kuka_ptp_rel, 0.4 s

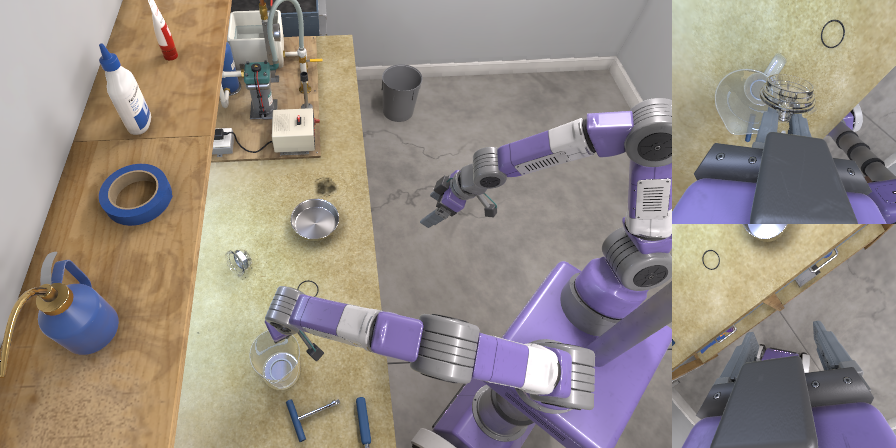R joints -42 24 -22 116 -23 25 18, 467 -26 254, 40 15 -91, 34 -94 0, 80. L joints 31 35 6 73 -14 56 -41, 525 432 201, 19 -9 -98, -33 -94 3, 20. Torso joints 346. Camera 171 644 1245, 38 -40 -84, -74 -67 -1

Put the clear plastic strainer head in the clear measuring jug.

L: PTP_REL {A1 -1.58, A2 6.59, A3 -4.94, A4 -13.84, A5 -3.19, A6 11.89, A7 4.96}
L: GRIP(0.0)
